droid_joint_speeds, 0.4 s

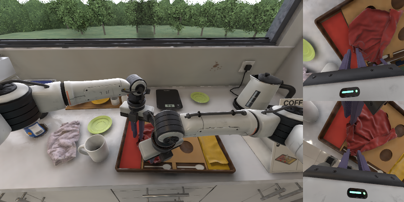R joints 74 25 -87 119 64 -90 72, 381 -33 57, 20 8 -98, 36 -93 0, 30. L joints 89 11 -100 73 -84 84 -139, 490 40 55, -10 3 -99, -34 -94 0, 20. Torso joints 399. Base. Head -3 39. Camera 156 -5 529, 78 -4 -63, -5 -100 0

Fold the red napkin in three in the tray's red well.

[-0.04, 0.00, -0.10, -0.05, -0.09, 0.10, -0.01, 0.77, -0.07, -0.01, -0.04, 0.01, -0.05, -0.07, 0.02, 0.84, 0.006, 0.000, 0.000, 0.000, 0.00, 0.00]
